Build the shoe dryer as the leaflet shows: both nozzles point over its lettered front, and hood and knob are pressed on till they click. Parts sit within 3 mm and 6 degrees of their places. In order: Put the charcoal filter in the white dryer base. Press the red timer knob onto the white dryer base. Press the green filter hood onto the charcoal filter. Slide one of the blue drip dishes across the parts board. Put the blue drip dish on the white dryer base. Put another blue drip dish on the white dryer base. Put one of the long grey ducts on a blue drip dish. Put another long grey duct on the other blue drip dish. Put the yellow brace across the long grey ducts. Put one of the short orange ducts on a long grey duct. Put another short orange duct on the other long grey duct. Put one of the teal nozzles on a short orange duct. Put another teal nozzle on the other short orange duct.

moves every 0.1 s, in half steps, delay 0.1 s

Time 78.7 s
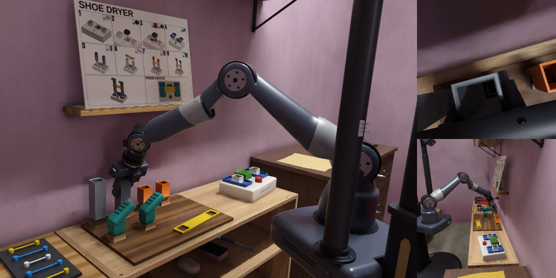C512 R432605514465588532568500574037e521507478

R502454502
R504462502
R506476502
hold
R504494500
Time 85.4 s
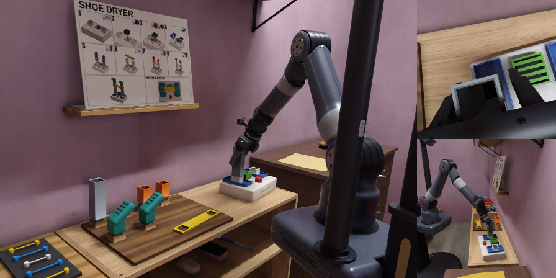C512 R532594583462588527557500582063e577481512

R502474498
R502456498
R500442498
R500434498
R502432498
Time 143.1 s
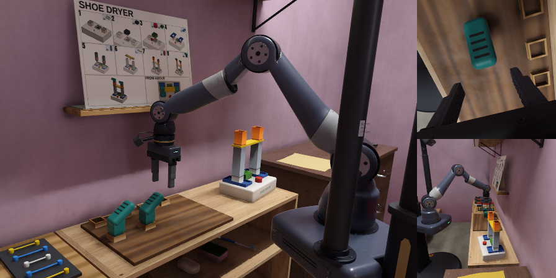C512 R467594504500600500426500568068e535491481

R472518470
R485514483
R493506492
hold
hold
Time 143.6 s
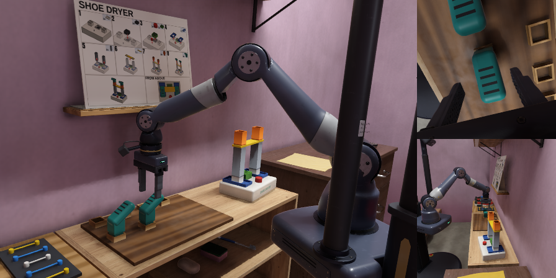C512 R459599496500600500426500568068e529496478

R502498500
hold
hold
hold
R502500502
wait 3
R504514500
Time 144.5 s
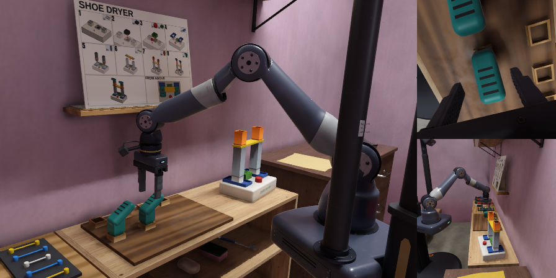C512 R459599496500600500426500568068e529496478

R502534500
R502552500
R500560500
R502550500
R502530500
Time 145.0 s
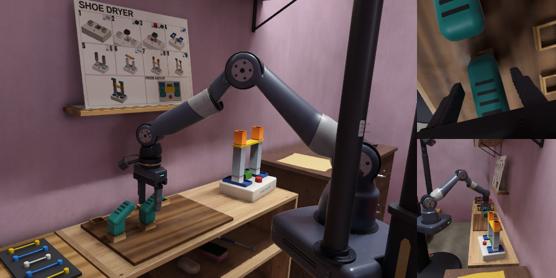C512 R459611497500600500426500568068e526501479

R502512500
hold
hold
hold
R502498500500500500460
R502498500500500500460
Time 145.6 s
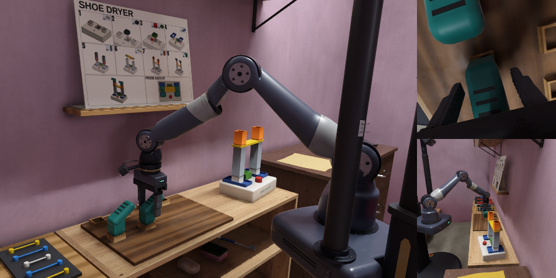C512 R459614497500600500426500568068e524503480

R502498500500500500460
R502498500500500500460
R502498500500500500460
R502498500500500500490
R502498498500500500490
R502498498500500500490
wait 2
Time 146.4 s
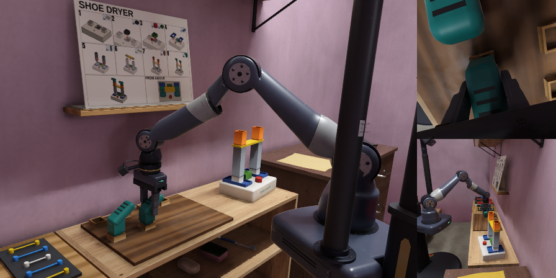C512 R459614496500600500426500568042e524503479

R502492500
R502478500
R502464502
R502454504500502500500
R502456504500504500500
R504466502500506500500
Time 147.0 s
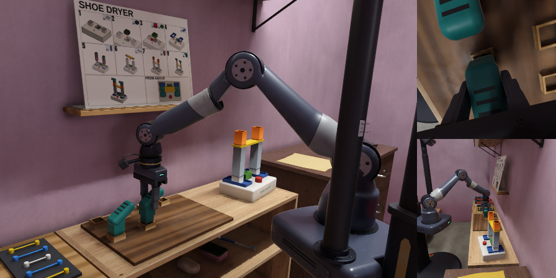C512 R459608497500600500427500568042e526500479

R506480502
hold
hold
hold
R508484503500504502500
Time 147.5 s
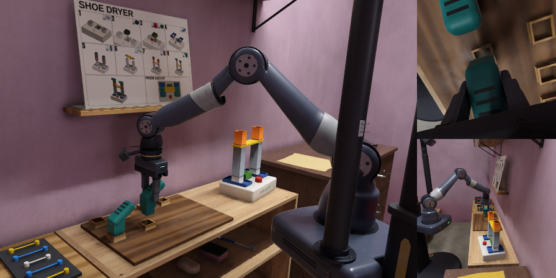C512 R460603497500600500429500570042e528498479

R519466511500510502500
R532448524500516500500
R545436537500522500500
R555432548500528500500
R562432560500530500500
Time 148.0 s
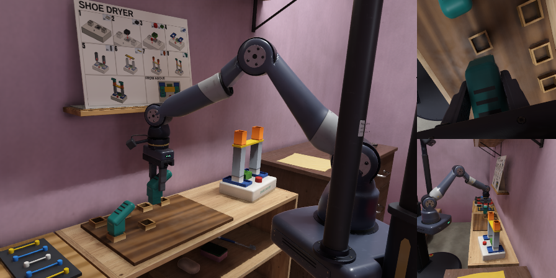C512 R466594502500600500437500578042e535490480

R564436566500532498500
R567440570500536498500
R565446570500536500500
R565448572500536500500
R565452574500538498500
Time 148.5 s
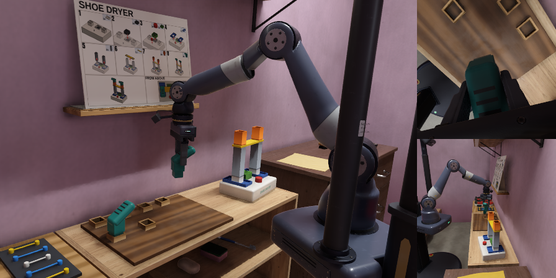C512 R483577520499600500464500593042e550480485

R565454574502538498500
R563454572502536500500
R563452572500536500500
R565452574500538500500
R563454572500538500500
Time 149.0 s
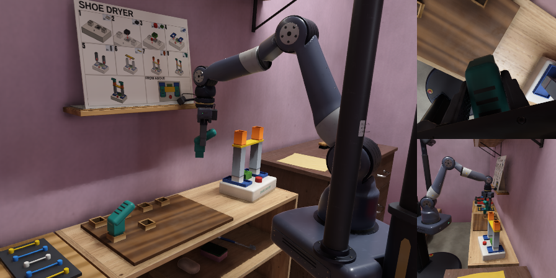C512 R500565540500600500499500600042e561476490

R565454572500536500500
R567456572502534500500
R569454574502534500500
R567454572500534498500
R569454570500532498500
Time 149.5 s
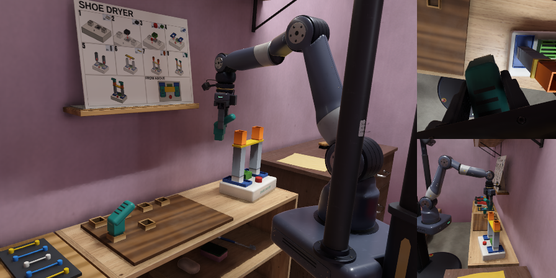C512 R518553560499600500532500595042e569474495

R566458566500528500500
R564464558500524500500
R557474548502520500500
R540490533502514500500
R525506518500508500500
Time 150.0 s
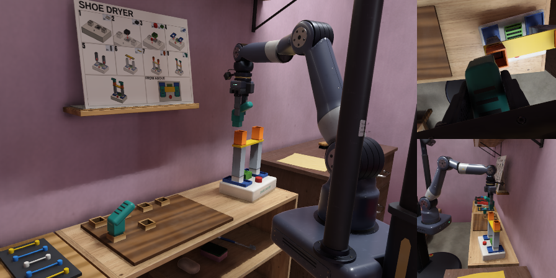C512 R535543576500600500555500584042e575476502

R513512507
R504512502
hold
hold
hold
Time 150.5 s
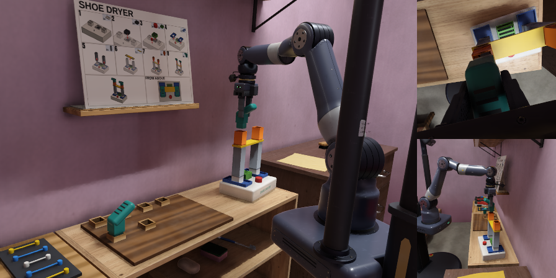C512 R538546579500600500558500582042e576477504

R502498498
hold
R502498496
R502498496
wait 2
R502504498
R502512500
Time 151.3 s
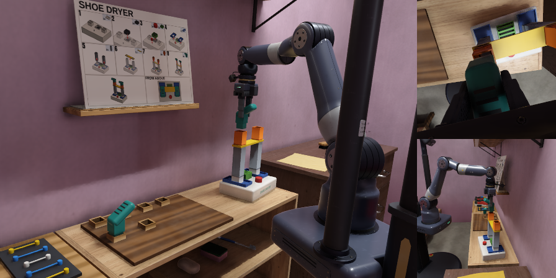C512 R538546579500600500558500582042e576477504

R502514500
R502512498
R502514498
R502516498
R502516498
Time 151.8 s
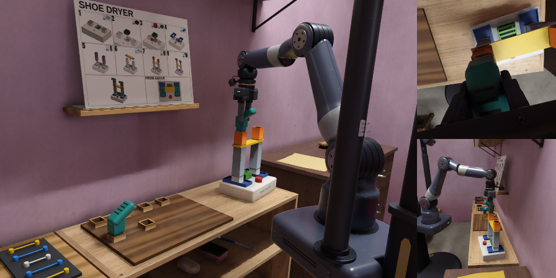C512 R538551579500600500558500582042e575477504

R502516498
R502514498
R502512498
hold
hold
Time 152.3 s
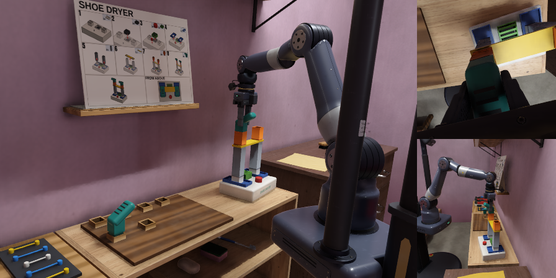C512 R538554579500600500558500582042e575477505

R502502498500500500500
hold
R502504498500500500526
hold
hold
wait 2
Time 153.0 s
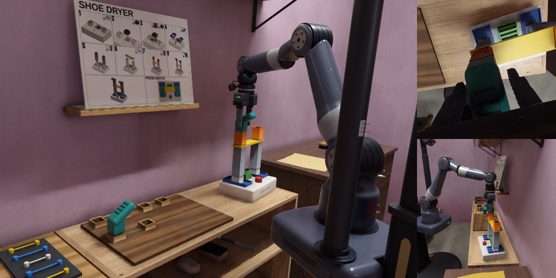C512 R538555579500600500558500582064e575477505

hold
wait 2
R500496500
R500482500
R502466500
R502450500
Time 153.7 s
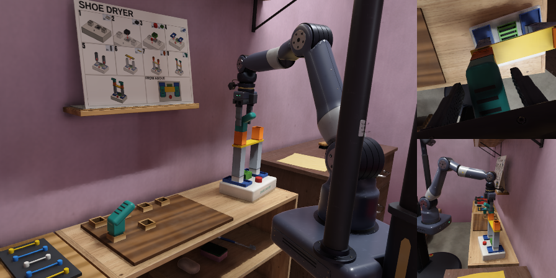C512 R537553579500600500558500582068e575477505

R502440498
R498430494500498500500
R491430487500496500500
R478442471500492502500
R465464454502486504500
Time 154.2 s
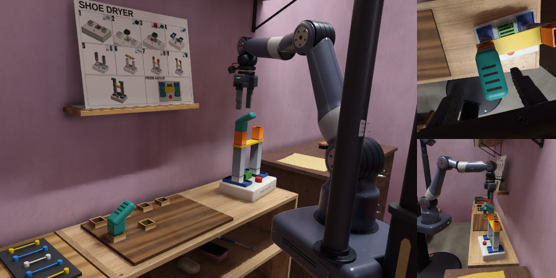C512 R536536577500600501556500583068e576476502

R450490437502480504500
R437510426502474504500
R433524424502472504500
R433532424500470504500
R435540430500470506500
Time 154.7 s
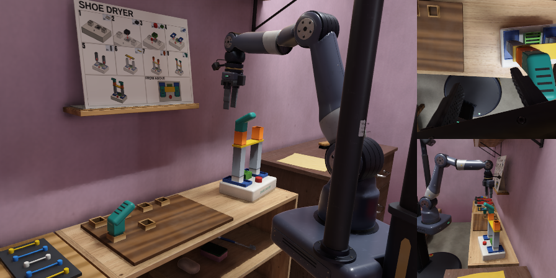C512 R520537559496600502536499593068e574472492

R436546434501468508500
R433548432501466508500
R433548430500466506500
R435548430500466506500
R433548430501466508500
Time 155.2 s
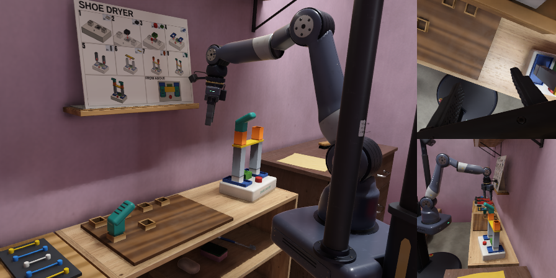C512 R501550541490600501506500600068e569471486

R431548432499466508500
R434550434498466506500
R436552434498466506500
R436552434499466508500
R433552432499466508500
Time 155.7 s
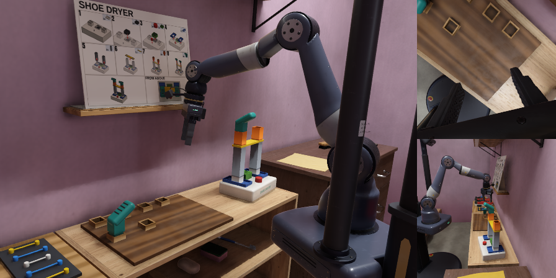C512 R482564523485599496474500597068e560474484

R437550430496466506500
R439550432496466506500
R441552432496468506500
R441550432496470506500
R441550428496472506500
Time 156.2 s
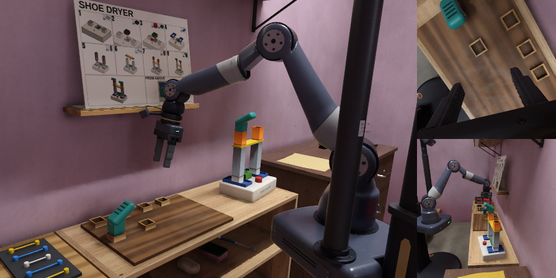C512 R465579504483598488445500584068e546482482

R439550428496472506500
R437548426496474504500
R439546428498480504500
R443544432498486502500
R452538441498492502500
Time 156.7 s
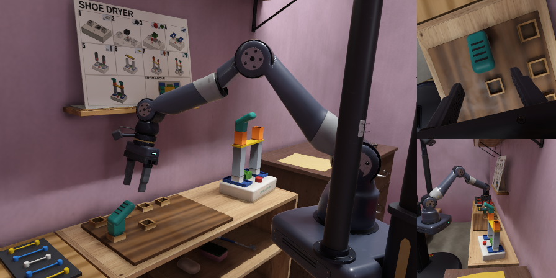C512 R448592485483597482428500569068e531493478

R461530452
R476518468
R487514479
R493506490
hold
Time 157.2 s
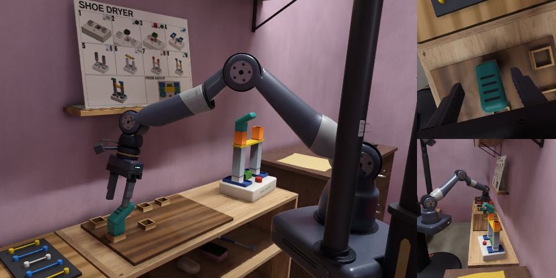C512 R439599475483597481426500567068e523502473

hold
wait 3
R502496502
hold
hold
hold
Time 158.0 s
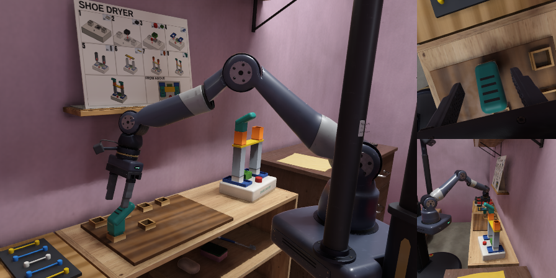C512 R439599475482597481426500568068e523502473

R502516500
R502538500
R502556500
R500560500
R500548500
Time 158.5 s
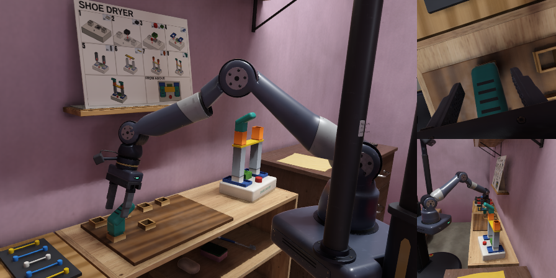C512 R439608475483597481426500567068e521506474

R502530500
R502512500
hold
R502498500
hold
R502498500500500500460
R502498500500500500460
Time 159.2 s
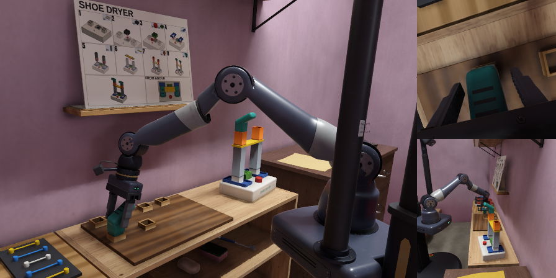C512 R439614475482597481426500568068e519510474

R502498500500500500460
R502498500500500500460
R502498500500500500460
R502498502500500500460
R502498502500500500490
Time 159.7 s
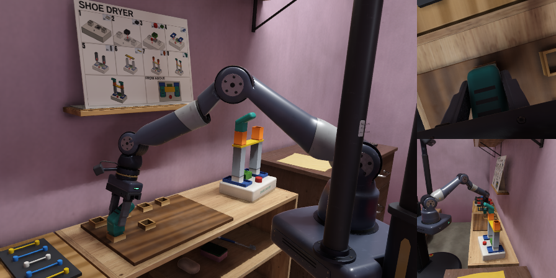C512 R439614475483597481426500567042e519510474

R500498500500500502490
R500498500500500502490
hold
R500496500
R502486500
R502474500
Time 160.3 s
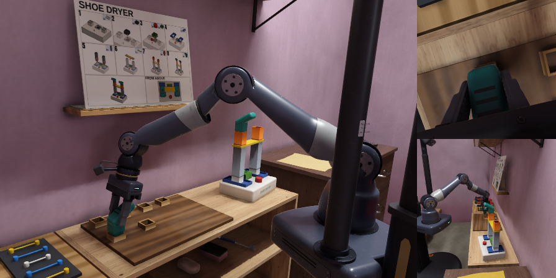C512 R439614475483597481426500568042e519510474

R502464500
R502460500
R504466500
R504476502
hold
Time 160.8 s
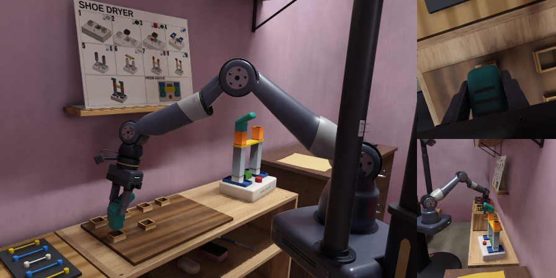C512 R439606475482596481426500567042e521506474

hold
hold
hold
R508482505
R517464515
R532444532
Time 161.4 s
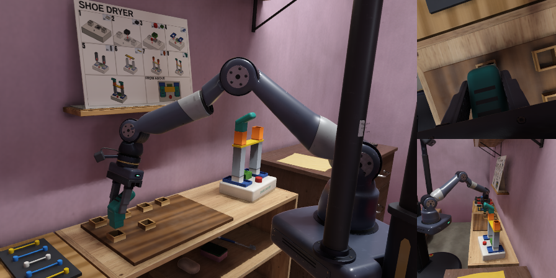C512 R440604476482597481426500567042e522504474

R545434547500502500500
R554430557500506500500
R560432560500510498500
R560438564500514498500
R561438572500518500500
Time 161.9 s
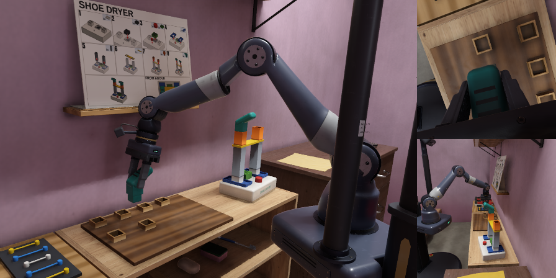C512 R451588488481596481429500571042e534491478

R563440572500520500500
R565440572502522500500
R565440576502524500500
R563444574500524500500
R561448576500526500500
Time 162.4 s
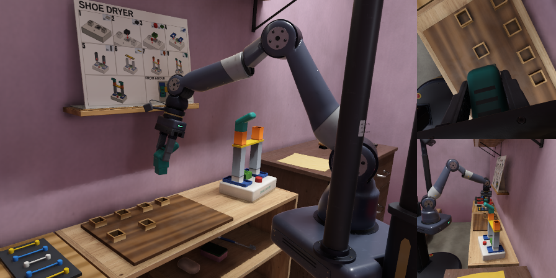C512 R468571508478596486444499583042e551479483

R561450578500526500500
R564450582500526500500
R564452582500526500500
R564452582500528500500
R562454582500528500500
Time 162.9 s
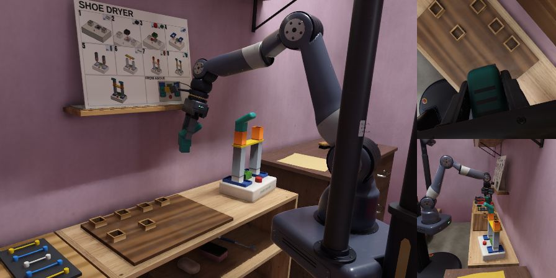C512 R485558530475596491466500594042e563473486

R564454582500528500500
R566458582500528500500
R566458582500528500500
R564456582500528500500
R564458584500528500500
